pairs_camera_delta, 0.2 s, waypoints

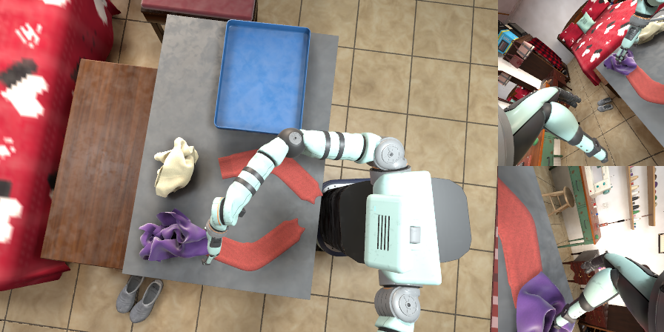R -135 249 1064, -48 16 86, 2 99 -17, 81, tips 13 -10 103, 18 89 104, 3 90 105. L 107 483 853, 0 12 99, 100 -4 0, 81, tips 13 10 103, 18 -89 104, 3 -90 105. Base. Camera 2034, 0 -12 -99

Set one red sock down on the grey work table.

R: position x=+18 y=-9 z=+13 rotation rx=-0.4 ry=+16.3 rz=+5.1 thumb thumb_x=+0 thumb_y=+0 thumb_z=+0 index index_x=+0 index_y=+0 index_z=+0 middle middle_x=+0 middle_y=+0 middle_z=+0 | L: position x=+0 y=+0 z=+0 rotation rx=+0.0 ry=-0.1 rz=+0.0 | base forward=+0 left=+0 turn_left=+0.0
